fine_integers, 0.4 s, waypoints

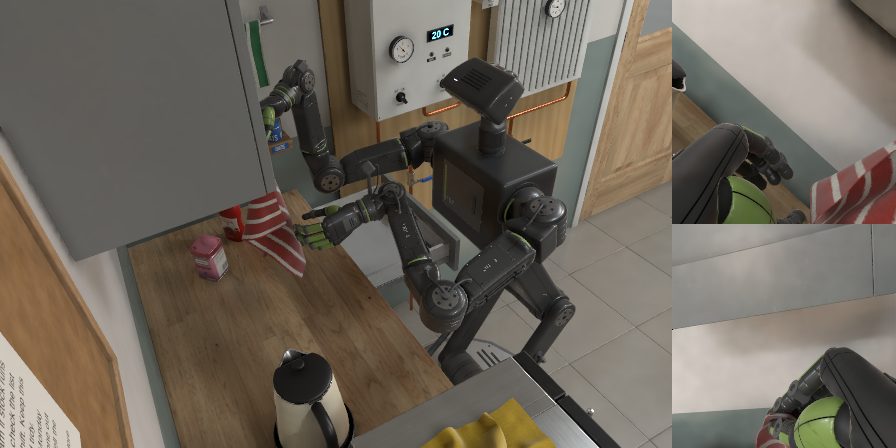R 560 -165 1409, 36 74 -57, 93 -23 30, 0, tips 14 42 124, 21 50 126, 4 49 127, -12 47 122, -28 49 109. L 512 -73 1229, 65 -72 -24, -74 -67 0, 31, tips 16 -26 123, 21 -71 125, 4 -74 125, -13 -76 121, -28 -78 109. Base. Camera 802 875 2002, -29 -73 -62, -90 43 -9
56009,-16526,140913,-18593,-17059,-12275,0,1350,4185,12443,2096,5033,12559,394,4882,12653,-1235,4677,12189,-2783,4922,10918,51214,-7301,122906,19632,-8747,15319,3140,1566,-2589,12312,2063,-7075,12454,429,-7385,12459,-1259,-7583,12139,-2769,-7813,10944,0,0,0

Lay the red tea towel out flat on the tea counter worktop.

56045,-16558,140890,-18597,-17057,-12265,44,1727,6197,11669,1959,3740,12038,469,4184,12269,-1235,4672,12189,-2791,4992,10919,51228,-7271,122893,19622,-8769,15310,4106,1454,-1845,12397,2062,-7476,12517,382,-7487,12482,-1264,-7634,12135,-2763,-7866,10945,2,3,0
